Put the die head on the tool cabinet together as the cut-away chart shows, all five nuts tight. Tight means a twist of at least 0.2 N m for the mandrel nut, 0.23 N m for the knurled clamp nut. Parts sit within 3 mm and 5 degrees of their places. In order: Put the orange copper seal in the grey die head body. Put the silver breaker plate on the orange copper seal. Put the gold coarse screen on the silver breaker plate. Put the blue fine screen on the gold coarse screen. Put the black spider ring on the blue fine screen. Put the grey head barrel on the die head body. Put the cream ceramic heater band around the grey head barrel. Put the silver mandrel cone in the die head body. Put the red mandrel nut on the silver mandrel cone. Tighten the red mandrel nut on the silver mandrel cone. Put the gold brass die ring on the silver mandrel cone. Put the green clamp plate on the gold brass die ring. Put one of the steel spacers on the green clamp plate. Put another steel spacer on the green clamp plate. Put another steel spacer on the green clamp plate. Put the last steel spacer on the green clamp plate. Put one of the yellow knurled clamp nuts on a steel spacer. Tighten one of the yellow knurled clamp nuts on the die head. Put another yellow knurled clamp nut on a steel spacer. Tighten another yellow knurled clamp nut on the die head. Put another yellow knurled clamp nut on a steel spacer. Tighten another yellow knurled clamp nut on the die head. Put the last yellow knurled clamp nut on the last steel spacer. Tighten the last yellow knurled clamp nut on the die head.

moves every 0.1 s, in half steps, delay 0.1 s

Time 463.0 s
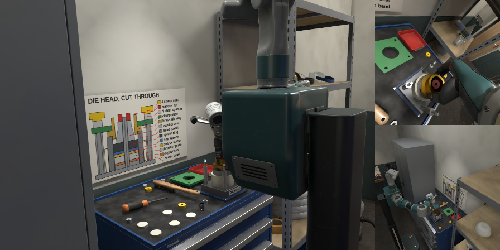C510 R532589555497600493545507589048t516514624i524576626m506576625r490543556l478542551e604523534

R501502497
R500498500
R500498500504500499500
R501496497508500497500
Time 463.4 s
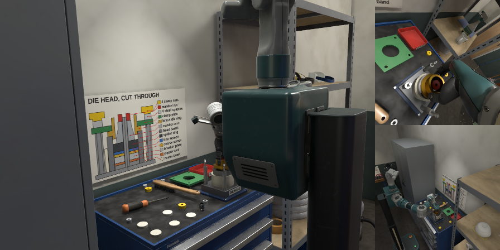C510 R533590556496599490545510589048t516513624i524576626m506576625r490543556l478542551e604523534

R499498492513500495500
R498498488516500492500
R497498491
hold
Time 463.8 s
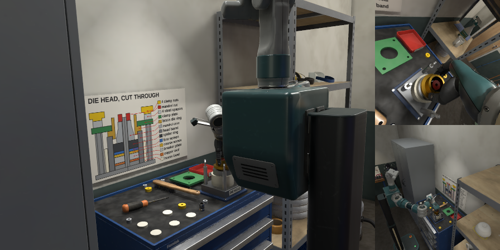C510 R533590555500600499545501589048t516513624i524575626m506576625r490543556l478542551e602523534

hold
hold
R501500496
R498504494503500501500
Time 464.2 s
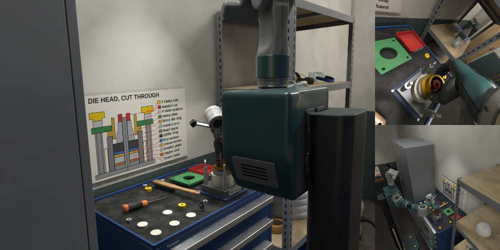C510 R533590555501600500545500589048t516513624i524575626m506576625r490543556l478542551e601523535

hold
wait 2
R501500496t500512498i499495499m500494498
Rt499500500i500499500m500499500
R499500498t500499500i500501500m500501500
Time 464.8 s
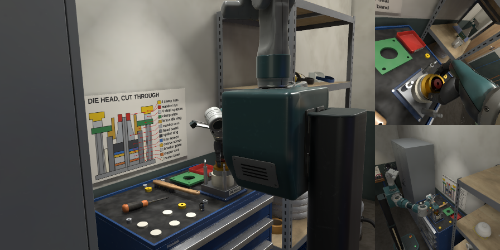C510 R532591555500600501545499589049t515513624i524576626m506577625r490543556l478542551e601524535

Rt500499500i500501500m500501500
Rt500499500i500502500m500502500
R501500496t500498500i500503500m500503500
Rt500493500i500509500m500508500r500500503l500499503
Rt500495500r500499504
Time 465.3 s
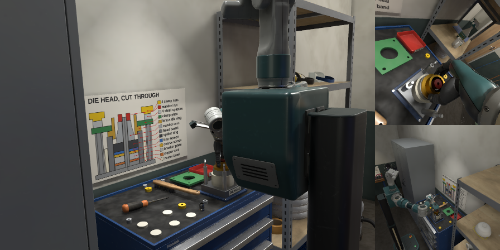C510 R532592555500600501545499589055t515510624i524579626m506580626r490543556l478542551e601524535

Rt500498500r500498507l501498506
Rt500501500l500499503
Rr500501503l500500503
R499496498t500501500r500500502l500500502
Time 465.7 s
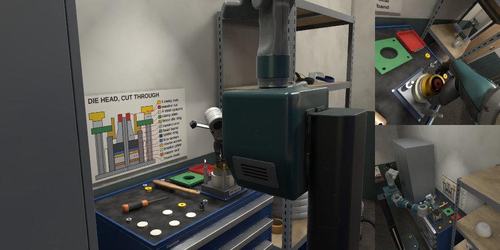C510 R532592555500600501545499589065t515507624i524586626m506586625r490541563l478540557e601524535

R501482497r500500502
R501462497r500499502
R501448496l501500501
R501446496e507478495
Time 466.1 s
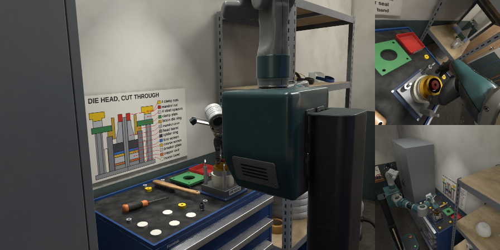C510 R532585555500600501545499589064t515507624i524586626m506586625r490541566l478540558e602522534

R501460496e503486497
Rl500499501e504496499
hold
R499500498
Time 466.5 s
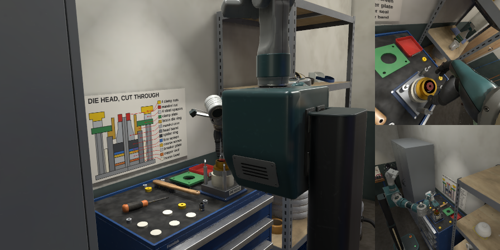C510 R532580555500600501545499589064t515507624i524586626m506586625r490540566l479539559e603520534

hold
Rt500499500i500503500
Rt500489500i499514497m500508499r500499505l500500501
Rt497474495i498525492m500520495r498509529l501500515
Rt498466488i498534486m499530491r496543547l497521540
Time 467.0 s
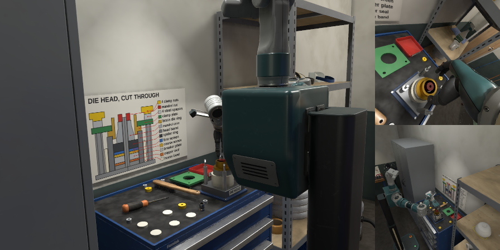C510 R532580555500600501545499589071t515504625i524591625m506588625r490540567l479539560e603520534

Rt500470484i498529485m498535485r494580534l490561539
Rt500482487i499518489r496573511l490583506
Rt502492492m499512492r502547491l491562484
Rr503519491l499528481
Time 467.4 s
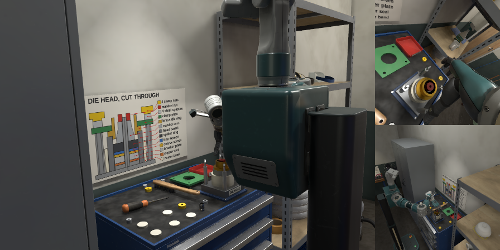C510 R532580555500600501545499589096t514466610i521628609m504627611r484611614l470596604e603520534

Rl501508492
R497488499500498500500
R494472502500494500500r500501499
R479474518502480499500
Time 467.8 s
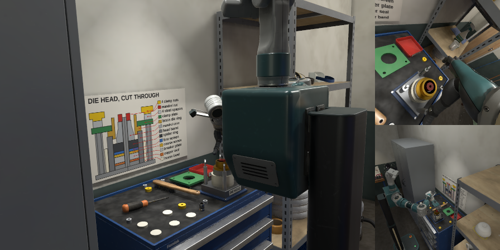C510 R532580555500600501544499590096t515464607i521630607m504630609r487630605l469624584e603520534

R455496540502454499500
R433516561502432499500
R420526572502418499500e494504502
R413530577503412501500e491502503
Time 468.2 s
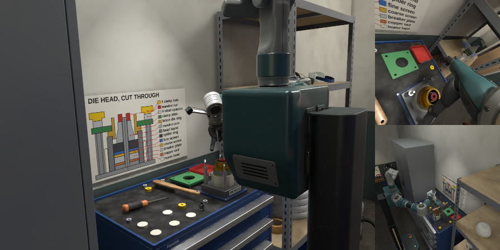C510 R522579565501600501509499600096t515464607i521630607m504630608r487631604l469625583e601520535

R411528577503410503500
R418542573504414505500
R426568565504424505500
R444592550504442505500
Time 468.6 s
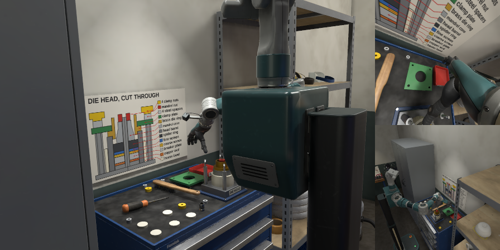C510 R504587581499600502449498586096t515464607i521630607m504630608r487631604l469625583e594523537

R464608530503462503500e453538511
R483600513503480503500e460534508
R494576502
R499546498
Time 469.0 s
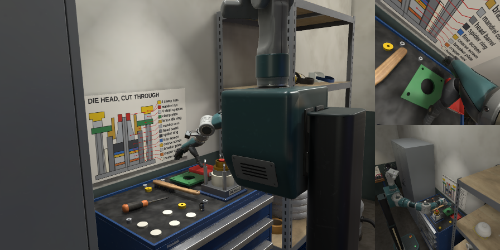C510 R497608588498600503429497571096t515464607i521630607m504630608r487631604l469625583e586529538

R501522497
R499508498
hold
hold
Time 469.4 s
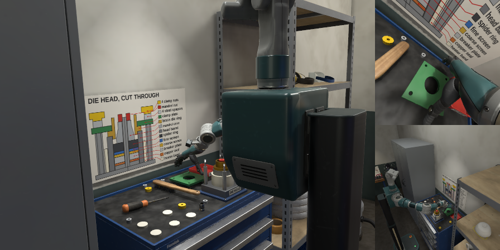C510 R497613588497600503430496571096t515464607i521630607m504630608r487631604l469625583e585531539

hold
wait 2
R498512494
R497526492
R497536492
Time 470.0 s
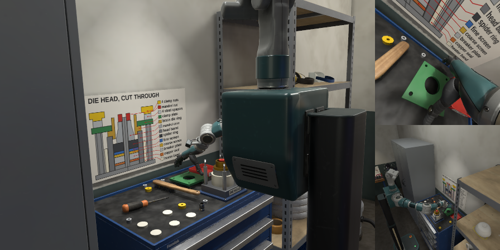C510 R497614588497600503430496571096t515464607i521630607m504630608r487631604l469625583e584532539

R499538496
R501534496
R502526493
R502514495
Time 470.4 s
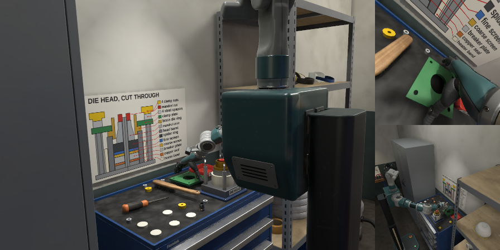C510 R496621588497600503430496571096t515464607i521630607m504630608r487631604l469625583e582535539

R501504496
hold
Rt500503503i500496503m500497503r500498503l501498502
Rt500505505i500494505m500495504r500495504l501496504
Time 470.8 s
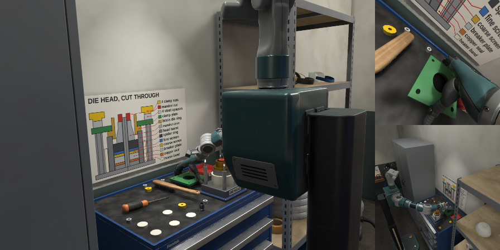C510 R496623588497600503430496571096t515464607i521630607m504630608r487631604l469625583e582537538

Rm500495505r500495504l501497504
Rt499500500i500495504m500495504r500494504
Rt500498497m500495504r500496504l501499502
Ri499500500m500494504r500496504l501496504
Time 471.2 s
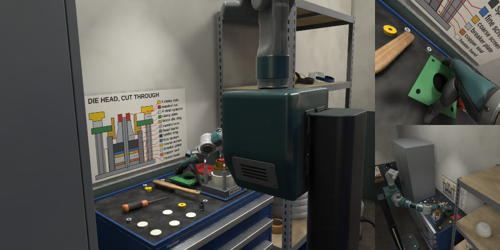C510 R496623588497600503430496571096t515467610i521625612m504624614r487625609l470622587e582536538

Rt500502501i500499501m500499500r500494504l501494506
Rt500506504i500497501r500495503l501495505
Rm500500499r500498501
Ri500498501
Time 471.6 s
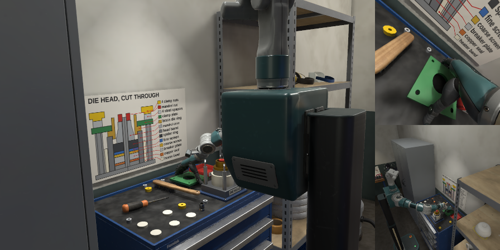C510 R496623588497600503430496571096t515467609i521623613m504622615r487621613l471616593e582536539

Rt500502502
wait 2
Ri500497502m500499501r500497501
hold
Rl500499501
Rt499501501r500499501
Rt499503502i500496502m500498501
Rt499508504i500493503m500496501r501497501
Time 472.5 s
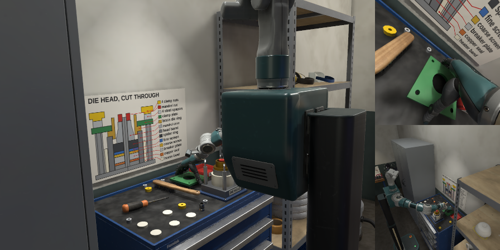C510 R496623588497600503430496571096t515470612i521622614m504622616r487622613l472614595e582536539

Rt500513507i500490505m500495502r501495502
Rm500495501
Rt500512505i500488506m500492503r500496502l500497502
Rr500496502
Rl500498502
Rt499510505i499488505m500493503r500495502
hold
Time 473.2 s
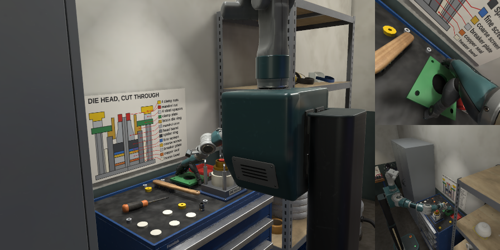C510 R496623588496600503430495571096t516475615i521620615m504619617r488619614l472611597e582537538

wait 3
Rt499508503m500492502r500494503
hold
hold
Ri500487506r500493503
hold
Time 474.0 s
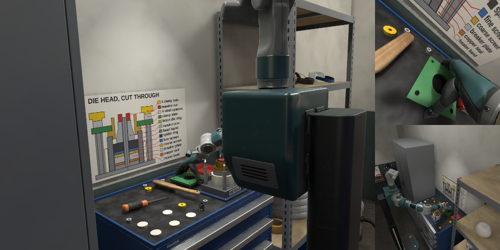C510 R496623588496600504429495571096t516476616i521620616m504619618r487619614l472611598e582536538

hold
Rt498509504i500485506m500491503r500492503
R501500496
Rt498510504r500492504
Ri500485506
hold
Rr500490504
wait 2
R501500496t497510504i500484506r501489504
R501498496
R501496496
R499494496
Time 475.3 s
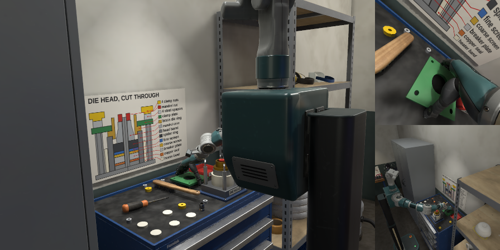C510 R496622588496600504429495571096t516476616i521619616m504618618r487618615l472611598e583536538

R499490496
R499488496
R499486496t496510504m501491502
R499486496
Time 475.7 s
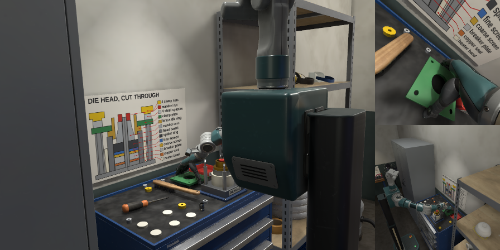C510 R496622588497600503430496571096t517476616i521619616m504618618r487617616l472611598e583536538

R499488496
hold
R501492496t495511504r501489504
R501494496
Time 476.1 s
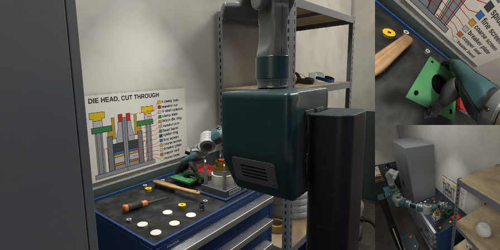C510 R496620588497600503430496571096t516476617i521618616m504618618r487617616l472611598e583535539

R501492496
R501482496
R499466496
R501446496i500484506r501488505e507476502
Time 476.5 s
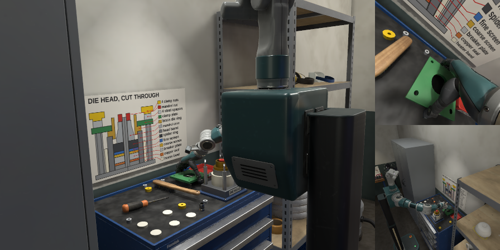C510 R496618588497600503430496571096t516476617i521618616m504618618r488617616l472611598e583535539

R502428495e515466499
R507410491e527462499
R513398484r501486505e534460494
R527400469
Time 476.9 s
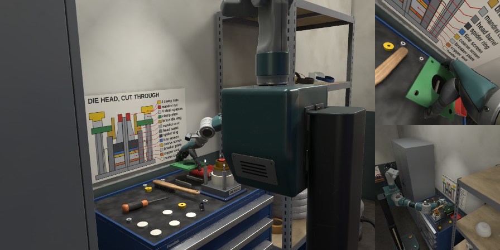C510 R497603587497600503430495571096t516476617i521618616m504617619r488617616l472611598e587528538

R540404453
R558426436
R571446427
R580470422
